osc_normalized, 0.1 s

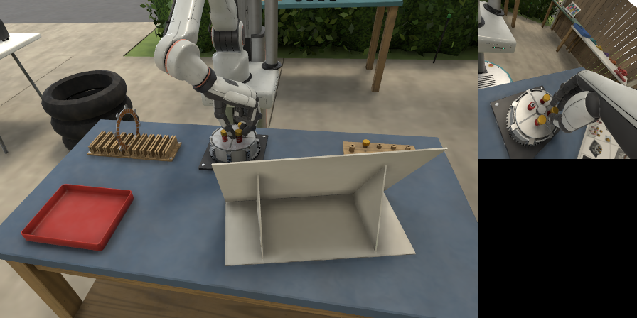R 551 129 106, -1 1 -100, -53 85 1, 16, tips 22 47 177, 34 85 178, 9 84 177, -14 61 79, -31 59 72. Base. Camera 1305 315 636, -75 -19 -64, -19 98 -7

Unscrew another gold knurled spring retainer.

[0.004, 0.000, 0.001, -0.007, -0.006, -0.054, 0.74, 0.000, 0.000, 0.000, 0.000, 0.000, 0.000, 0.000, 0.000, 0.000, 0.000, 0.000, 0.000, 0.000, 0.000, 0.000, 0.000, 0.000, 0.000]
